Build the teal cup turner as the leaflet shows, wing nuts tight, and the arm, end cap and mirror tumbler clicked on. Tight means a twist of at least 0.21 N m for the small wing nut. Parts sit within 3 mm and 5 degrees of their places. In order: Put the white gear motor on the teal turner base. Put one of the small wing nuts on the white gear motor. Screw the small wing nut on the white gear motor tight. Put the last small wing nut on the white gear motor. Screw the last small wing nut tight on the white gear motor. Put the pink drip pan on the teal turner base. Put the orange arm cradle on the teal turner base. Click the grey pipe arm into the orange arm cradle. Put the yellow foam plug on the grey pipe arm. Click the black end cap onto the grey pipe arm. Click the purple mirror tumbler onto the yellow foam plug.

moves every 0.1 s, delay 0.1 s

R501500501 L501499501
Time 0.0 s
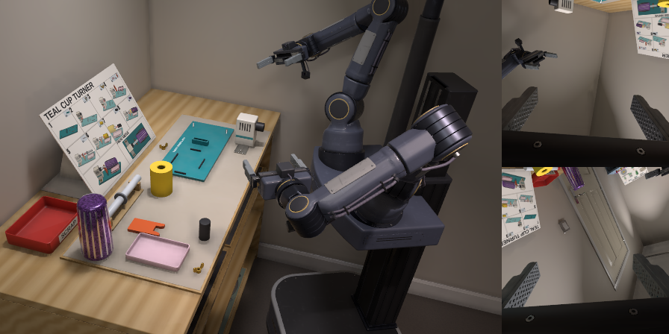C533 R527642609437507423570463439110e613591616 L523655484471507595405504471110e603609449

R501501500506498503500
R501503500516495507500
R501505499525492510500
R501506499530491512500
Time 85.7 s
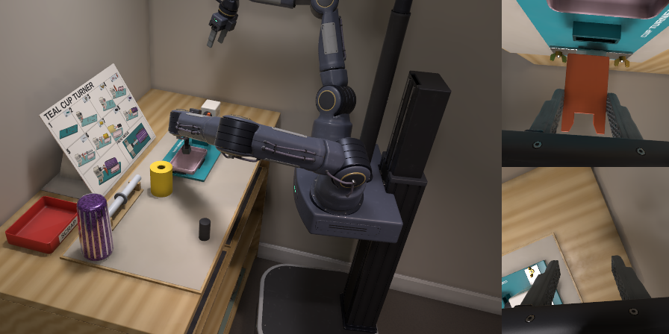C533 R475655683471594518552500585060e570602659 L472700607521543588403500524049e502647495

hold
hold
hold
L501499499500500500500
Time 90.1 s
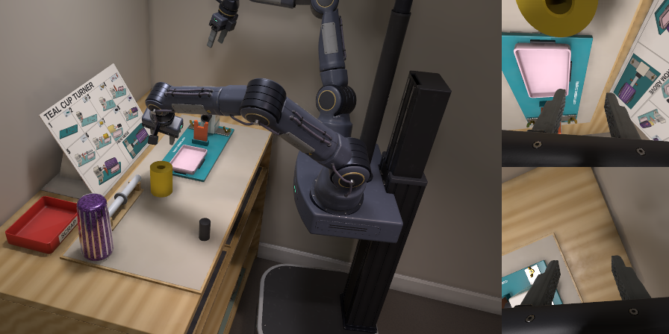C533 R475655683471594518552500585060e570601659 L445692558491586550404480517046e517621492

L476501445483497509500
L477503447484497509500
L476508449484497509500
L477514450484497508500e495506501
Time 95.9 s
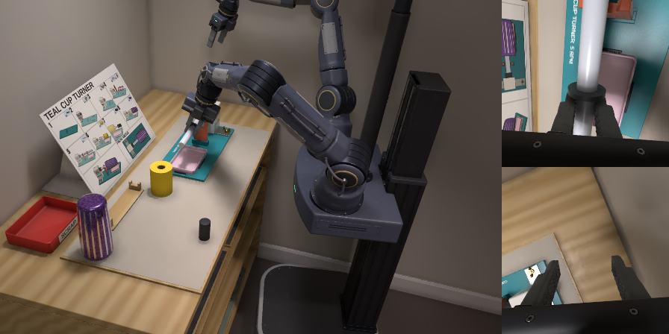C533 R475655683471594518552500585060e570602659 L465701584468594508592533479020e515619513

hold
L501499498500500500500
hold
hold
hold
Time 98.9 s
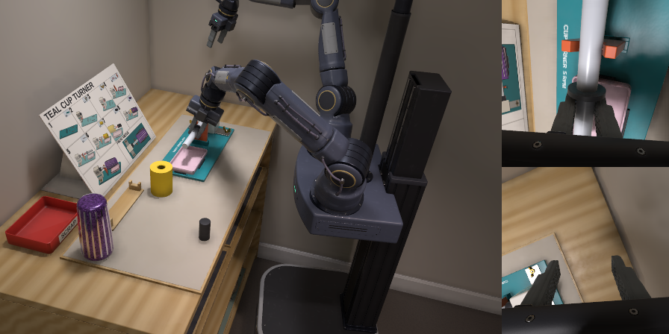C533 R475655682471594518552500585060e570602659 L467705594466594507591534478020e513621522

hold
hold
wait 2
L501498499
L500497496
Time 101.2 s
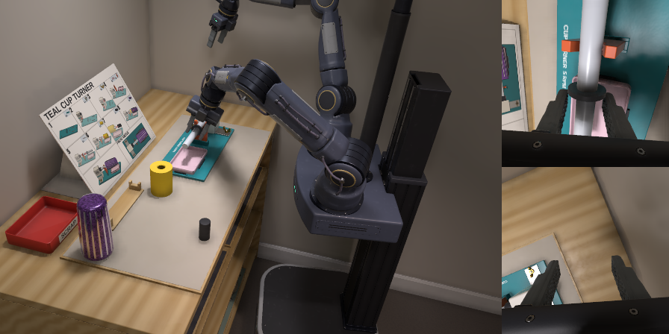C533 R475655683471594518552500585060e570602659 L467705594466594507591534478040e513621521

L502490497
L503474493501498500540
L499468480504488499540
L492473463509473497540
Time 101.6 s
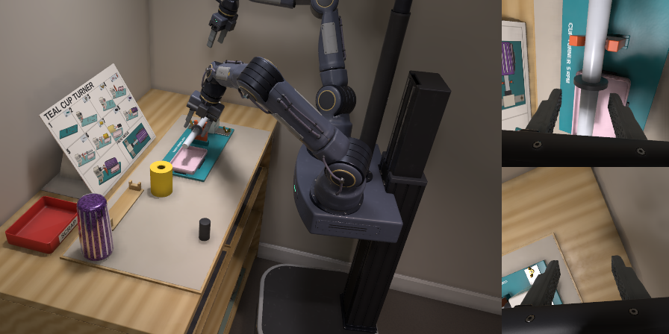C533 R475655683471594518552500585060e570601659 L467697590466594507593534485069e516617518

L487482452512463496527
L485486448513459496500
L484490447513457497500
L483494447514456497500e511493473
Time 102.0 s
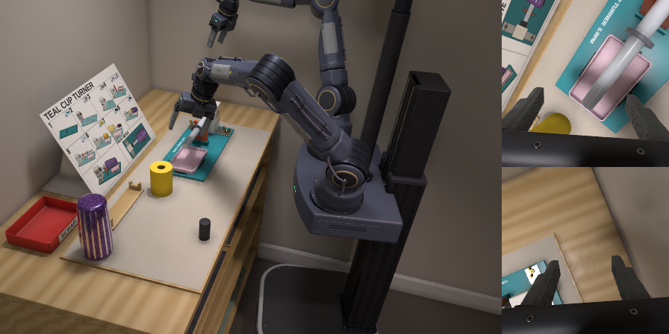C533 R475655683471594518552500585060e570602659 L460691570468594506586527544096e522611506

L484499448514457498500e510496475
L484503448514458499500
L485506449514458499500
L485508449513459499500
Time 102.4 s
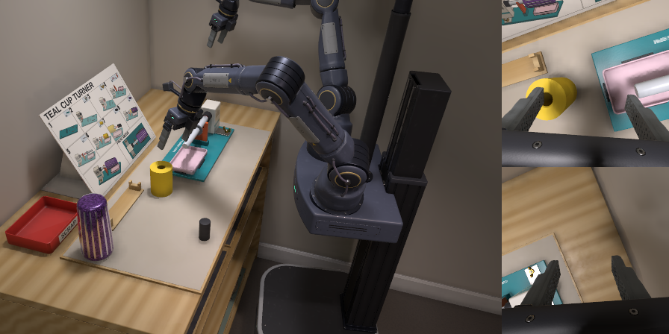C533 R475655683471594518552500585060e570602659 L453692549467594505544511589096e527609496

L487513459510467499500
L492517477506481500500
L497515491503493500500
L500507497501498500500
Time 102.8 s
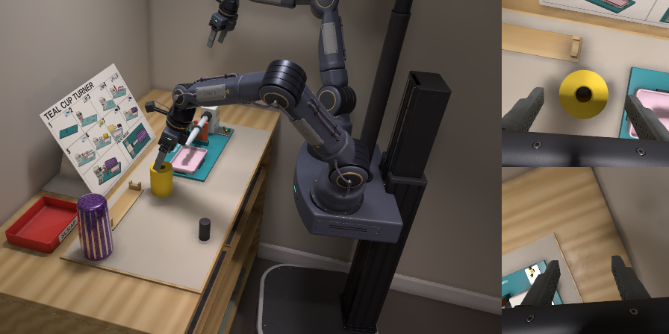C533 R475655683471594518552500585060e570602659 L448698538466594504513500599096e526610494

hold
L501499500
hold
L500506500
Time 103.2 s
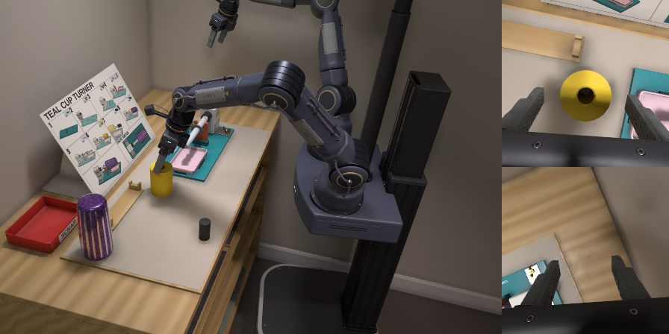C533 R475655683471594518552500585060e570602659 L448699538467594504512500599096e526610494

L500517501
L499526502
L498528501500500501500
L497526500
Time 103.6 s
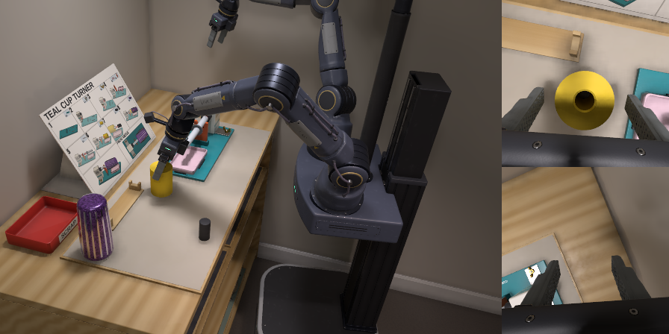C533 R475655683471594518552500585060e570602659 L447708538466594504513500599096e522614496

L498520500
L499512500
L500505500
hold
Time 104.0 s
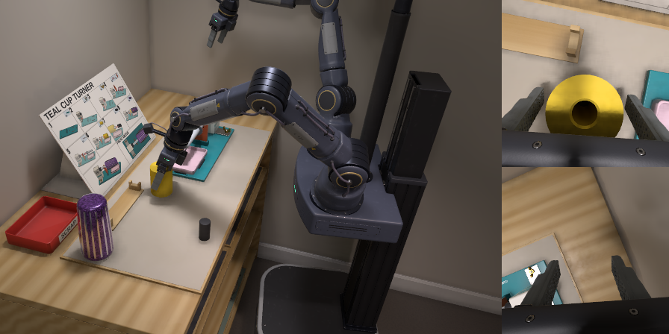C533 R475655683471594518552500585060e570602659 L446714538466594504513500599096e520616497

L501499499500500500460
L501499499500500500460
L501499499500500500460
L501499499500500500460
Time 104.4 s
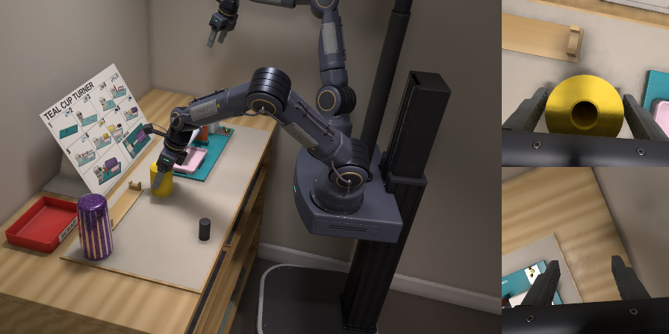C533 R475655683471594518552500585060e570602659 L446714538466594504513500599080e519616497

L501499499500500500460
L501499500500500500490
L501499500500500500490
L501499500500500500490
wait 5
L501484499502499500500e505497492
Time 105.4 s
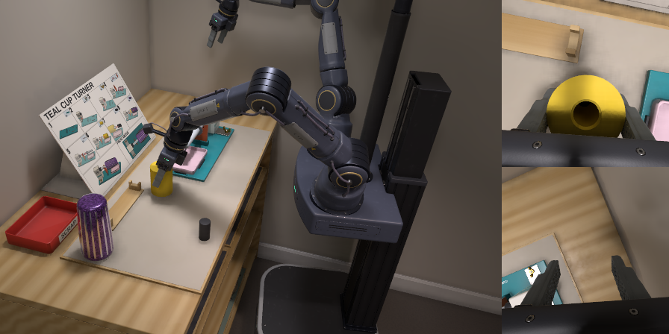C533 R475655683471594518552500585060e570602659 L446714538466594504513500599066e519616497

L503470501505498499500e510494487
L505473505514494495500
L508486510523490491500
L508495512528487489500
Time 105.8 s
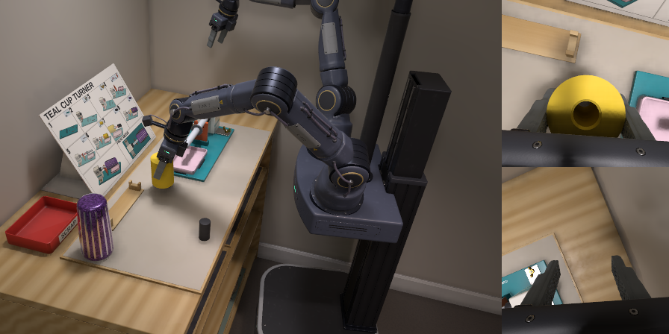C533 R475655683471594518552500585060e570602659 L448705540470594515506486599066e523616489

L508497513529487489500
L508497513530488489500
L509496512529489488500
L509495512528490486500
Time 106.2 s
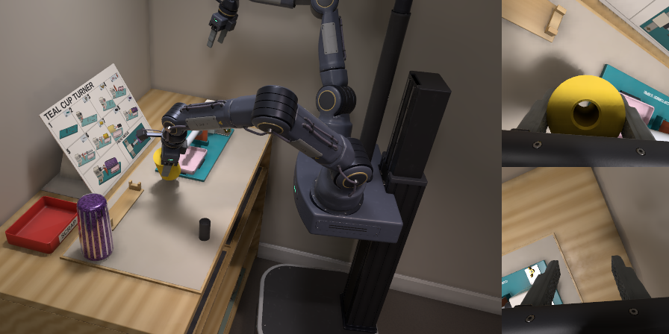C533 R475655683471594518552500585060e570602659 L450704545479587544486453587066e523621479

L508494512528491484500e496536469
L507494512528492483500
L508493511528494482500
L508493510527496482500
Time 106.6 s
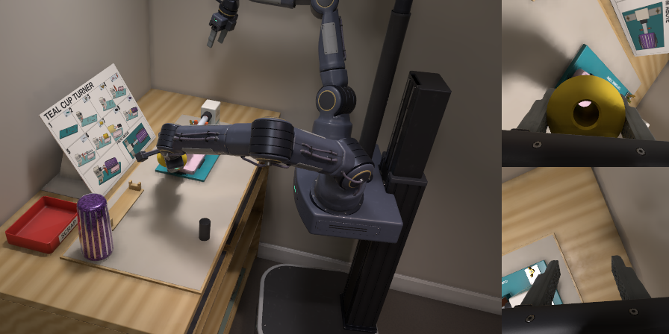C533 R475655683471594518552500585060e570602659 L454701551490564576459428556066e521638465

L508493510526496482500
L508494509525496482500
L507496509523496484500
L506506507516497489500
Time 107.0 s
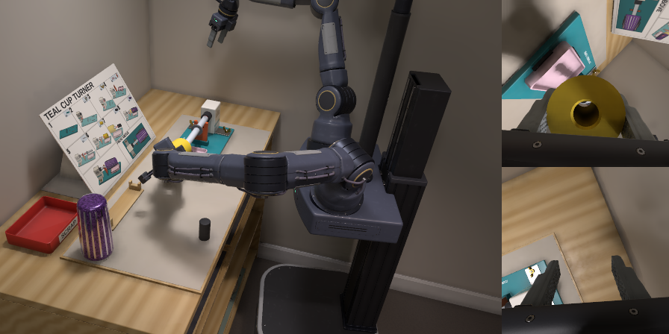C533 R475655683471594518552500585060e570602659 L457699554498535594437427526066e520654458

L505514506508499495500
L503511504
hold
L501500500
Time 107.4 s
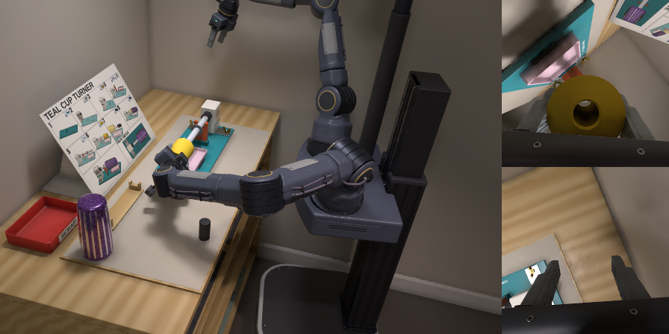C533 R475655683471594518552500585060e570602659 L458703556499524597431429517066e519661458

hold
L501500500
L501500502
L502500505
L502500506
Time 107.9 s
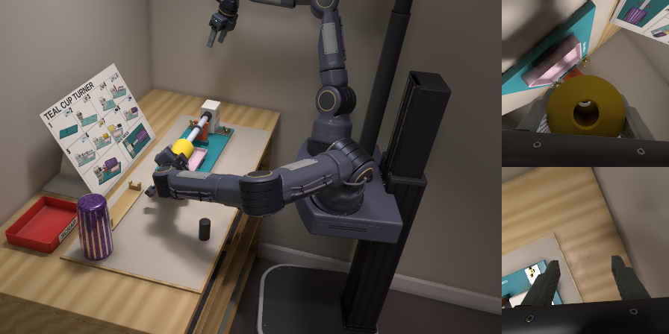C533 R475655682471594518552500585060e570602659 L458703557499525597431429517066e519661458

L502500506500499500500
L502500506
L503499507
L502499507
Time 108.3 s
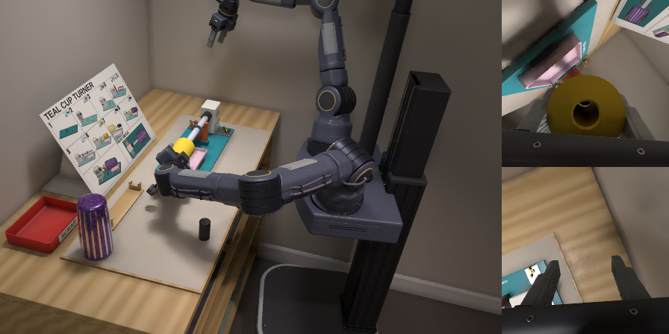C533 R475655683471594518552500585060e570602659 L458704559498525597431429516066e518661458

L503500508
L503500509
L501499501
hold
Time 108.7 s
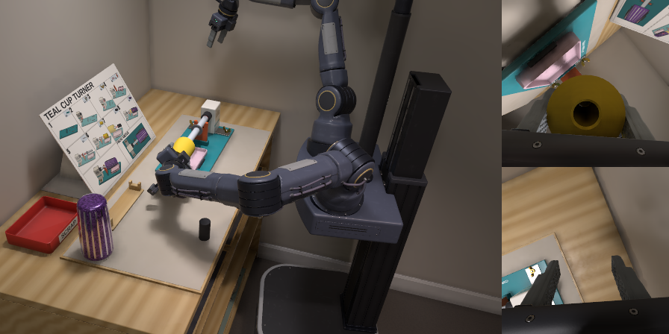C533 R475655682471594518552500585060e570602659 L458703560497524597431429515066e518662459

hold
hold
L501500499
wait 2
L502500506
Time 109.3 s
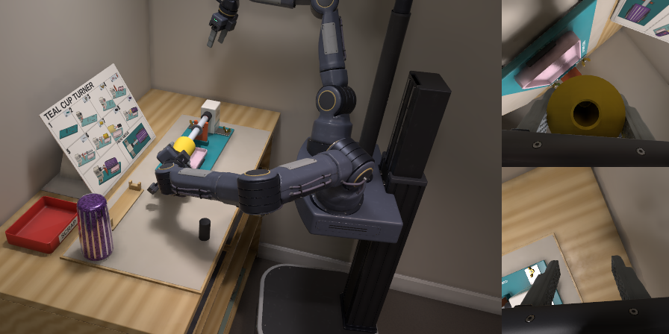C533 R475655683471594518552500585060e570602659 L459703561498524597431429516066e518661459

L504500515499500500500
L506500522
L506500524
L506500524
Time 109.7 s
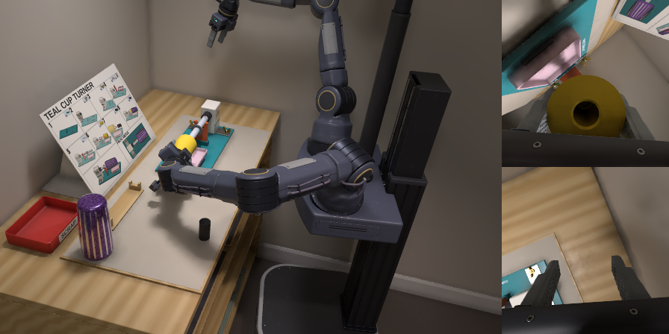C533 R475655682471594518552500585060e570602659 L460703566498525597431430517066e516661461

L506501523
L506501523
L506501523
L506500524
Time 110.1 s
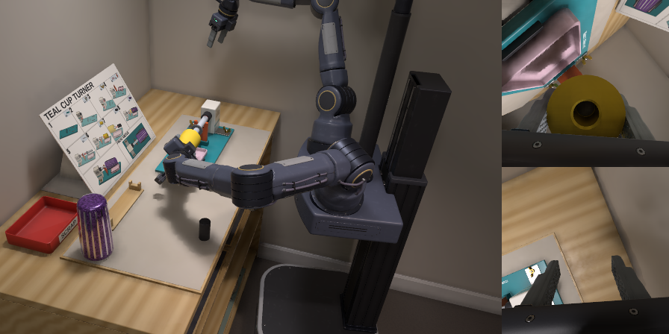C533 R475655682471594518552500585060e570602659 L462703574498525597431430517066e513661464

L506500525
L506501525
L505501522
L504501515
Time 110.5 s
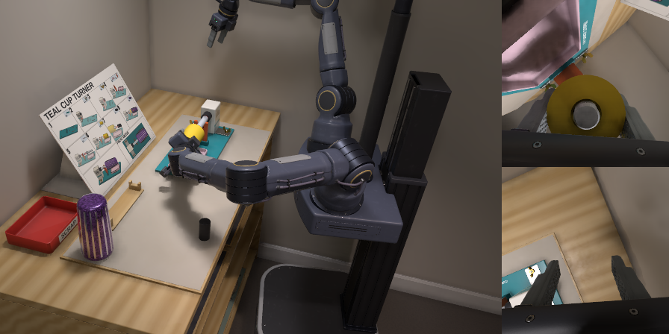C533 R475655682471594518552500585060e570602659 L464703585498525597431429516066e510662470

hold
hold
hold
L501499500
hold
